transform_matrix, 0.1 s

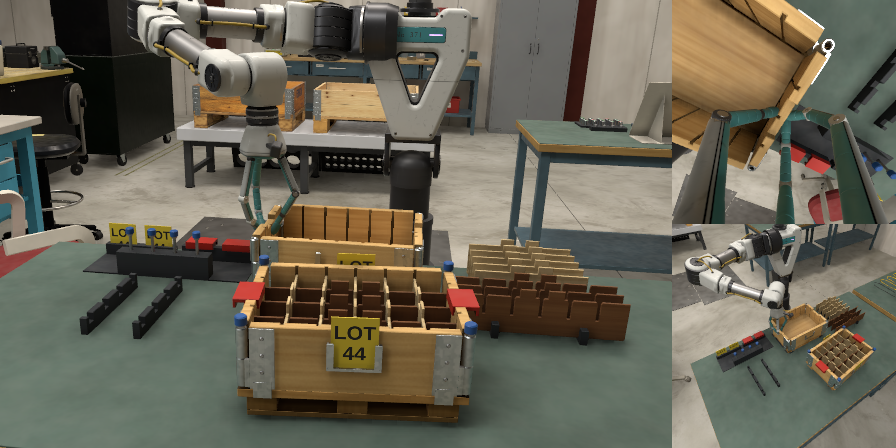R 382 -277 115, 0 2 -100, 0 -100 -2, 7, tips 0 -14 198, 4 6 197, -4 6 196. Base. Camera 1520 -5 507, -94 -11 -31, -13 99 2
matrix: 1.000 0.000 0.004 0.382 0.000 -1.000 0.016 -0.277 0.004 -0.016 -1.000 0.115; gripper: 0.007; thumb: 0.000 -0.014 0.198; index: 0.004 0.006 0.197; middle: -0.004 0.006 0.196
base: 0.000 0.000 0.000

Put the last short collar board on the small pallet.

matrix: 1.000 0.000 0.004 0.383 0.000 -1.000 0.017 -0.277 0.004 -0.017 -1.000 0.113; gripper: 0.000; thumb: 0.000 -0.015 0.198; index: 0.004 0.006 0.198; middle: -0.004 0.006 0.197
